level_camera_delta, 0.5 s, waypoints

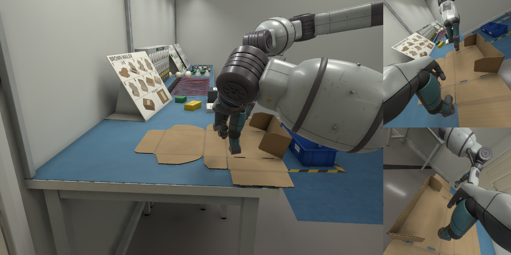R 181 233 842, -22 98 0, -19 -4 -98, 46, tips 21 11 153, 22 102 155, 9 55 92. L 95 267 644, 0 99 15, 19 15 -97, 32, tips 23 -22 137, 24 -95 139, 8 -54 93. Base. Camera 332, 0 32 95, 100 0 0

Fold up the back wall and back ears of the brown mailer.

R494564494505488503499t500501500i499501500m500499501 L472524500497529503501t499500501i500500500m500500500 B500500500
